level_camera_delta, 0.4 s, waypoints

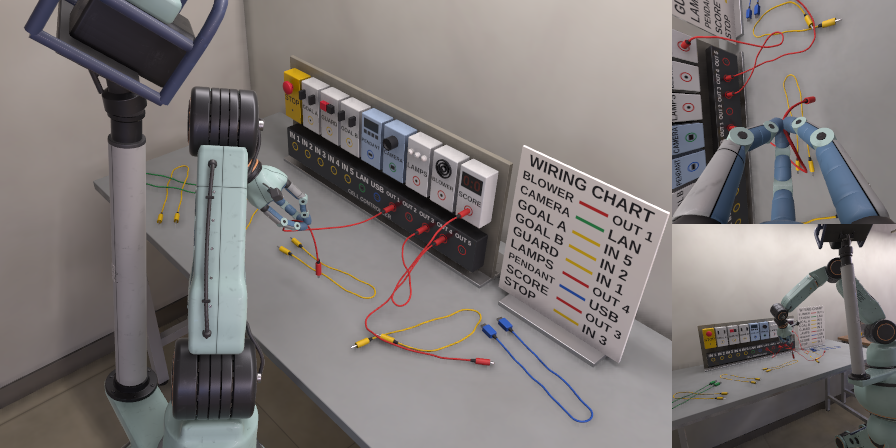R -78 859 1193, 64 76 -2, -76 64 2, 0, tips 0 -8 148, 7 2 149, -6 2 148. Base. Camera 1044, 0 59 81, 100 1 0

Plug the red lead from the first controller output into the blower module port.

R476546456500509500506t500514492i481490488m517492490
